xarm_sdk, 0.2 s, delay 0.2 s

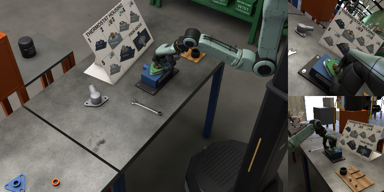R 432 225 83, 1 4 -100, 97 24 2, 3, tips 22 39 129, 24 69 131, 8 53 80, -13 50 71. Camera -530 1148 1276, 53 -44 -72, -65 -76 -1
arm.set_servo_cartesian([431.7, 224.8, 83.0, 179.0, -2.0, 104.2])
arm.set_gripper_position(19)
arm.move_thumb(21.8, 39.3, 129.1)
arm.move_index(24.3, 68.7, 131.2)
arm.move_middle(8.5, 53.3, 80.4)
arm.move_ring(-13.4, 50.3, 71.4)

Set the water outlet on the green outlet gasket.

arm.set_servo_cartesian([431.7, 224.8, 101.1, 178.9, -2.0, 104.2])
arm.set_gripper_position(82)
arm.move_thumb(22.3, 35.2, 129.0)
arm.move_index(23.2, 76.7, 130.6)
arm.move_middle(8.0, 53.1, 87.8)
arm.move_ring(-13.3, 48.7, 78.2)
